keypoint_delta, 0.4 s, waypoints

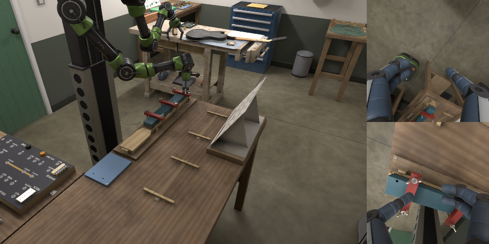R 28 792 1489, -1 100 0, -2 -1 -100, 50, tips 0 -35 133, 12 33 134, -12 32 133. L -56 640 2073, 0 100 0, 100 0 2, 71, tips 0 45 145, 12 -43 146, -12 -44 146. Base. Camera 1787, 1 57 82, 100 -2 0

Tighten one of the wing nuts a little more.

R510509521487499476518500527t500514495i500488496m500490497 L500500500t500501499i500500500m500500500 B500500500
